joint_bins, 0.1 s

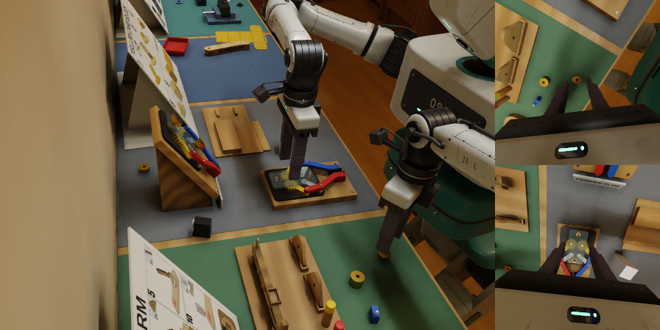R joints 108 39 -93 115 -74 92 -95, 382 -133 78, 0 0 -100, -15 -99 0, 60. L joints 118 36 -101 134 110 -79 31, 283 112 56, 1 0 -100, -89 -45 -1, 44. Torso joints 203. Base. Camera 780 531 700, -31 -71 -64, -93 37 5

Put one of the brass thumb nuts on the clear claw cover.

128 128 128 128 128 128 128 119 128 128 128 128 128 128 128 87 128 128 128 128
